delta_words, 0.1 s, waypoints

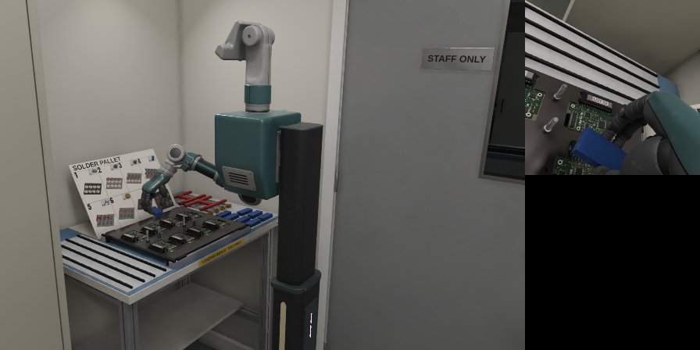R -390 557 1570, 1 100 0, -79 0 -61, 24, tips 15 26 124, 23 66 125, 6 65 126, -10 43 56, -22 42 51. Base. Camera 669, 1 26 97, 100 -2 0

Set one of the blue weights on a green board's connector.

R left 34 down 2 near 42 ccw 9 close 14t501518495i499492498m500490496r500499500l501500501 B501500500
